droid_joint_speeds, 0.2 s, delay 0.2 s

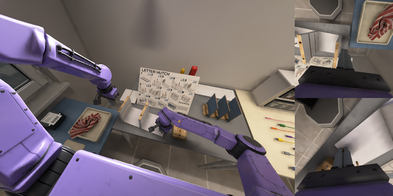R joints 56 26 97 110 21 113 -99, 374 -19 46, 0 0 -100, 59 81 0, 6. L joints 165 6 -7 127 5 -43 0, 398 296 219, 0 0 -100, 12 99 0, 0. Torso joints 789. Base. Head 14 52. Camera 123 18 698, 60 15 -79, 24 -97 0

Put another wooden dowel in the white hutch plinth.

[-0.01, -0.01, -0.01, -0.02, 0.00, -0.02, 0.00, 1.00, -0.01, 0.00, 0.00, -0.01, 0.00, 0.00, 0.00, 1.00, 0.000, 0.000, 0.000, 0.00, 0.00, 0.00]
